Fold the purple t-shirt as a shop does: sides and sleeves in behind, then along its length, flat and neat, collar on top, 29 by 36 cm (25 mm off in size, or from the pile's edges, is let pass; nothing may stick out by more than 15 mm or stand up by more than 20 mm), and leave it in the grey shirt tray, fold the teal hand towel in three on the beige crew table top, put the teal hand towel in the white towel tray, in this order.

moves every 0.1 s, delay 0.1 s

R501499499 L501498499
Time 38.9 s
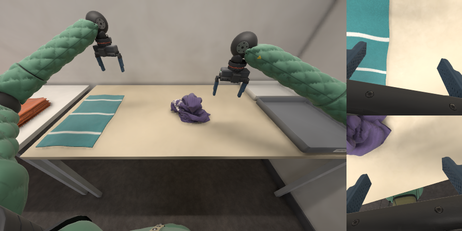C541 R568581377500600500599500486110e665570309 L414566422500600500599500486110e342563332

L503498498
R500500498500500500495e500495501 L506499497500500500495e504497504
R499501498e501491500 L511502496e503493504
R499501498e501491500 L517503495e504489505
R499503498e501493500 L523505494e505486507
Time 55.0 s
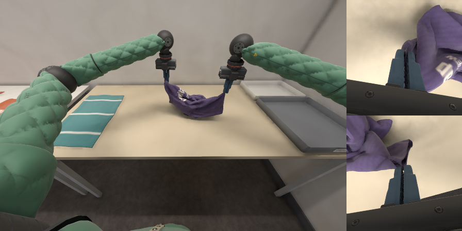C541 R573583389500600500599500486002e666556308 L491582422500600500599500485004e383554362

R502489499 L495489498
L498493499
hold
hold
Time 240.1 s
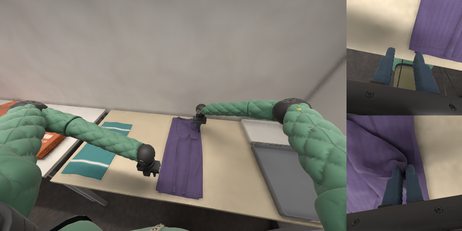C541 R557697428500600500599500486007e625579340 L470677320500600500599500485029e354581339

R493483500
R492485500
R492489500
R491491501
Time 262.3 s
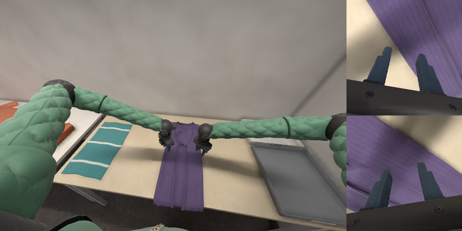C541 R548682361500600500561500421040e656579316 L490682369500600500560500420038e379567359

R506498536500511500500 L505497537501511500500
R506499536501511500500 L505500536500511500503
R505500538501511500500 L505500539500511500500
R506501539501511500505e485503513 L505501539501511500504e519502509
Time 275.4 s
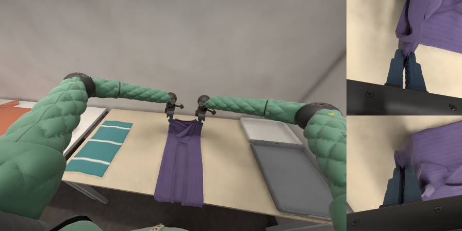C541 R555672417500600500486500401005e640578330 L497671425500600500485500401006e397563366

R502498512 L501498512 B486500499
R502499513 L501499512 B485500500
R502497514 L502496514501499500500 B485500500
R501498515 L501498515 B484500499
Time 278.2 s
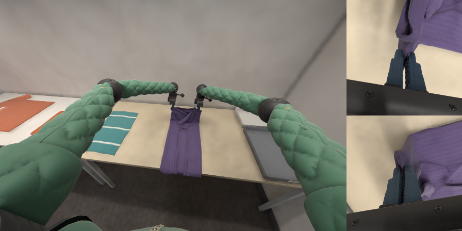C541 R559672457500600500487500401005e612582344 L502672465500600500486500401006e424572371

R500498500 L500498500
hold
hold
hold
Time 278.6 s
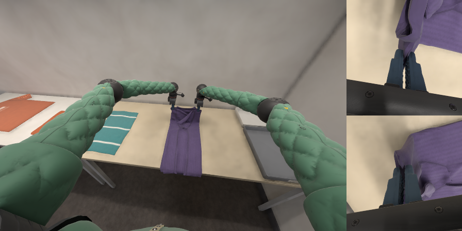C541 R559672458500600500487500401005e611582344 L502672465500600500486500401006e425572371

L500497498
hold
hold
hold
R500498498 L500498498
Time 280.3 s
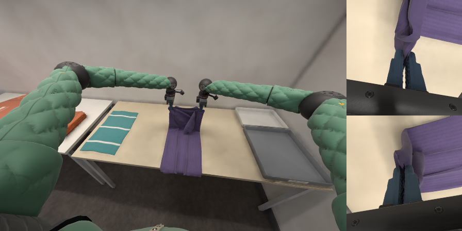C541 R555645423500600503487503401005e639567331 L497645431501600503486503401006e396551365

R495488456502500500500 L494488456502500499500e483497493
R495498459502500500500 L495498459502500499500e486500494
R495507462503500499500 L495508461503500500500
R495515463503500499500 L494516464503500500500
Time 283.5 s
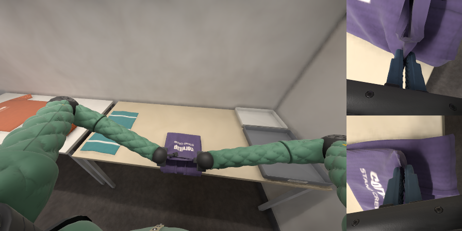C541 R545693347506590544489544411005e658599308 L487694355507590544488544411006e375584354

R499507491 L499506491501500500500
R499507491501500500500 L499507491502500500500
R499508491502500500500 L499508490
R499508490 L499507490501500500500
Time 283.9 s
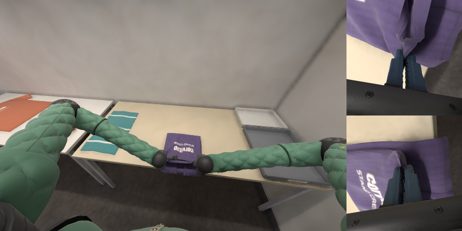C541 R544696345505589545488545411005e658602307 L486697352507589545488546412006e375588354

R499508490 L499508490501500500500
R499507491501500499500 L499508491502500500500
R500506492502500499500 L499507492
R499506492 L499506492e503504501
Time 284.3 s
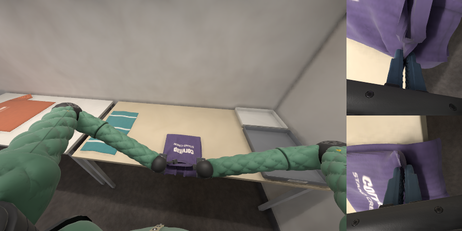C541 R544700341506588546489547412005e657605305 L486700349507588547488548413006e375592353

R499506493501500500500 L499505493501500500500e504504501
R499504494 L499503494e503503501
R500502496 L500502496
hold
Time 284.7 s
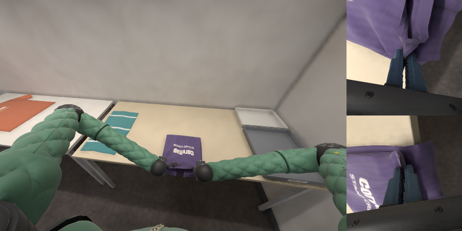C541 R544702339506588547489548413005e657608305 L485703346507588548488548413006e376594353

hold
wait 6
R500499498 L499499497499500500500
R500499496499500500500 L499499496
R499499494498500500500e499497503 L499499494498500500500
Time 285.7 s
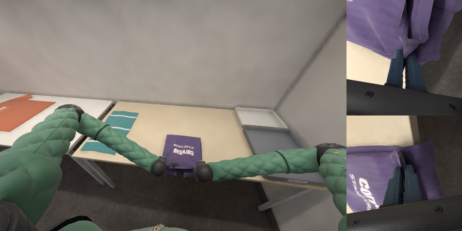C541 R544702339506588547489548413005e657608304 L486703346507588547488548413006e376594353

R499499493498500500500e499497503 L499499493498500500500
R499499493498500501500e499497502 L499500493497500501500
R499500492497500501500 L499500492497500501500
R499500493497500500500 L499499493497500500500
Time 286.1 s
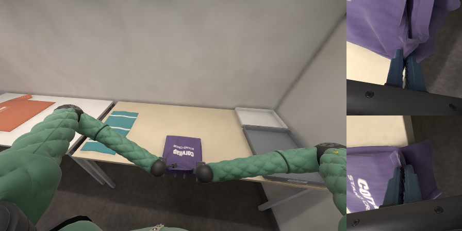C541 R544703336506589545489545412005e657608305 L485703344507589545488545412006e376594353

R499500493498500500500 L499499493498500500500
R499499494498500500500 L499500494498500500500
R500499494498500500500 L499500494
L499499497499500500500
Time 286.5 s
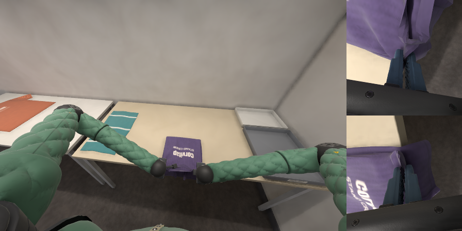C541 R543703334505591542488542410005e657608305 L485703342506591541487542410006e376594352

hold
hold
hold
hold
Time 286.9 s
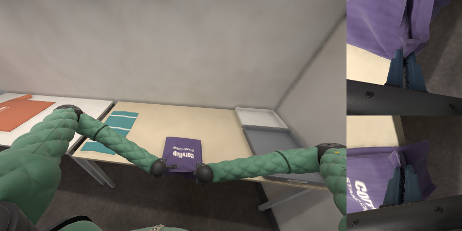C541 R543703333505591541488541409005e657608305 L485703341507591541487541410006e376594352

hold
L500500499
R500500499
hold
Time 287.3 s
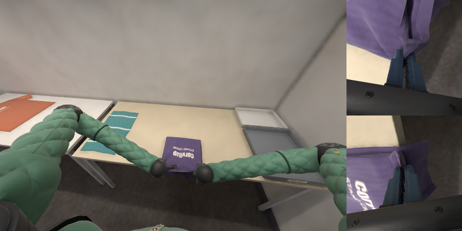C541 R543703333505591541488541409005e657608305 L485703341506591541487541410006e376594352

hold
hold
hold
hold
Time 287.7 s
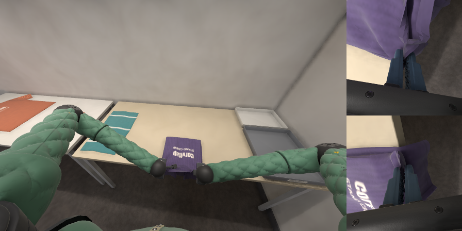C541 R543703333505591541488541409005e657608305 L485704341506591541487541410006e376595352

hold
hold
hold
hold
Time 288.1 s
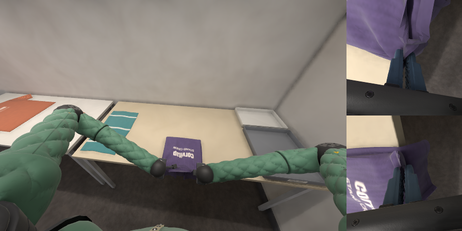C541 R543703333505591541488541409005e657608305 L485704341506591541487541410006e376595352

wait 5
R500496501 L500497501
R500494504 L500494503
R501490508499500500500 L501490507499500501500
R502488510 L501487510
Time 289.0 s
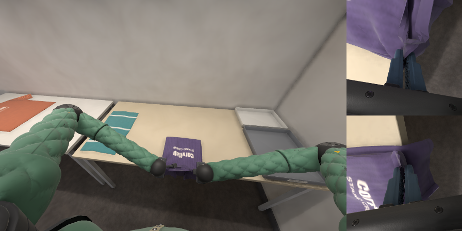C541 R543702335505591541488541409005e657607305 L485702342506591541487541410006e375594352

R502483514498500500500 L502483514498500500500e501480506
R502480517498500500500 L502481517498500500500
R502477520497500501500 L503478520498500500500
R503477522497501501500 L503476522497500501500
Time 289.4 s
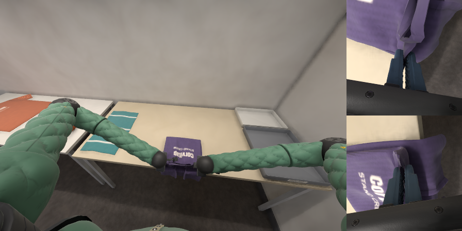C541 R544695341505592538489538408005e658602307 L486696349506592538487539409006e375587354

R503475523497500500500e500477510 L504474523497500501500
R503473524497500500500e499476511 L504473524497500500500
R502473524497500500500e500477510 L503473524497500500500
R503474524497500500500e500479508 L503473524497500500500
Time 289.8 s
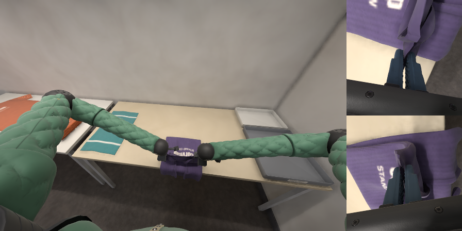C541 R545685351504594533488534407005e659593309 L487686359505594534487534407006e374577355

R503474524497500500500 L503474523497500501500
R503475523497500501500 L503475522497500501500
R502476521497500501500 L504476521497500501500
R503475522497500500500 L504475521496500500500
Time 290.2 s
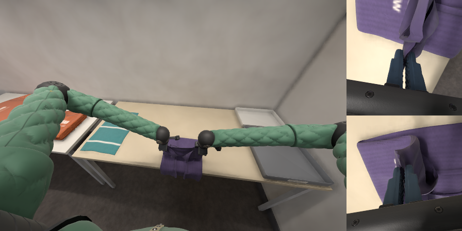C541 R547676361503596529488530405005e660585311 L489676368504595530486530406006e374568356

R503474521496500500500 L503474522496500500500e503478503
R502472522496500500500 L502472522496500501500
R503471522496500501500 L503471522496500501500
R503471522495500501500 L503471522495500501500
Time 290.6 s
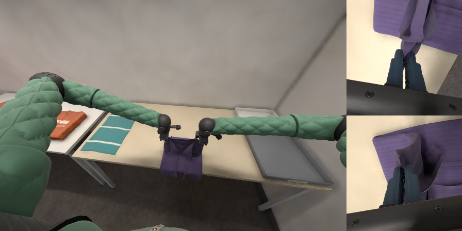C541 R548665370503597524488524404005e659578313 L490665378504597524486525404006e374559357

R504470523495500501500e494482509 L503470523495500501500
R502472523495500500500 L503471523495500500500
R503472524495500500500 L503472524495500500500
R503475523495500500500 L503475523495500501500e510488505
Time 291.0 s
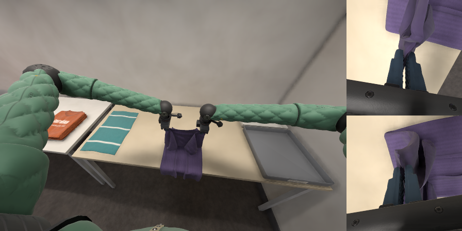C541 R549654380502599517487517402005e658570316 L491654388503599517486517402006e375551357

R503478523496500501500 L503478523496500501500e512490506
R503480524496500501500 L504480524496500501500e514493507
R503486523496500500500 L503486523496500501500e513500507
R503490524496500500500 L504489523497500500500e516501508
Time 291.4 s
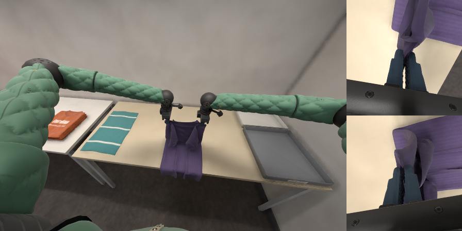C541 R550646390501599510487510401005e656565318 L493646398502599510486511402006e378546358

R503493523497500500500 L503494523498500500500
R503494523498500500500 L503495523498500500500
R503496523498500500500 L503496522498500501500
R503498522 L503497522498500501500
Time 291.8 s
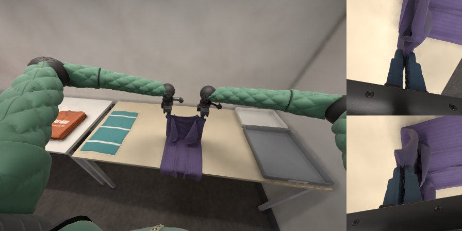C541 R552643400501600506487506401005e652564322 L494643407501600506486506401006e382545359

R503498523499500500500 L503497523498500500500
R503497522498500500500 L503498522e519506509
R503497523498500501500 L503497522499500500500
R503497522498500501500 L503497522499500501500
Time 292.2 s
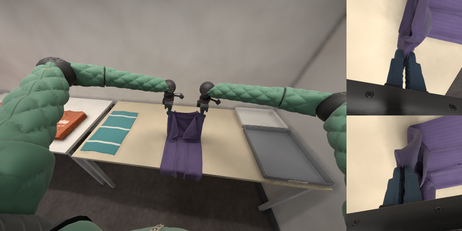C541 R553643410501600503487503401005e648564325 L496643417501600504486504401006e386546361

R503498522e482501514 L503497523498500500500
R503499522498500500500e481502514 L504499522498500500500
R502500523497500500500 L503501523497500500500
R503503523497500500500 L503503523497500501500
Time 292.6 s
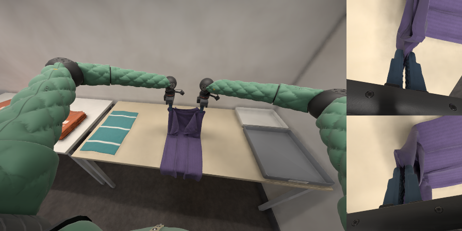C541 R554642420499600500487500401005e643563329 L497642427501600500485500401006e392547364

R503507525497500500500 L503506525497500501500
R504510526496500500500 L504509526496500501500e532517511
R503511524496500500500 L504511524496500500500e533517511
R503511520497500500500 L503511521497500500500
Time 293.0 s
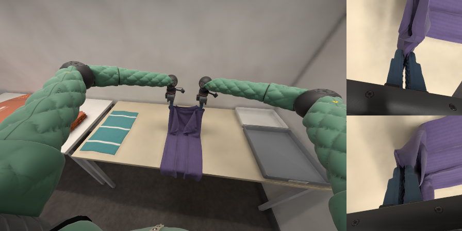C541 R556646430499600494487494401005e635566334 L499646437500600494485494401006e400552367

R502509514498500500500 L502509514498500501500
R501505509498500500500 L501505509498500501500
R500500504 L501500504
hold
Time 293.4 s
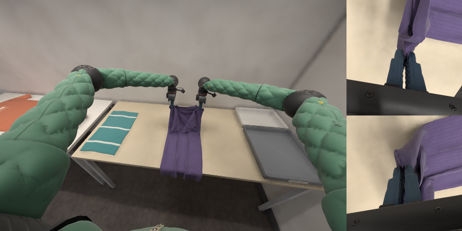C541 R556651436499599490487490401005e629569337 L500650443499600490485490402006e407556368

hold
hold
hold
hold
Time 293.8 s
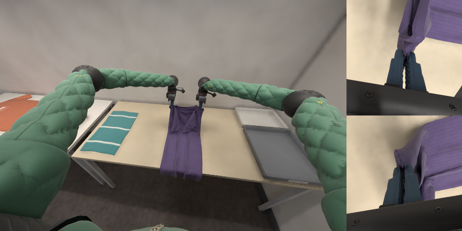C541 R557650436499600490487490401005e629569338 L500650444499600490486490402006e407556369

hold
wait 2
R500498499
R500498501 L500499501
R500499504 L500499504
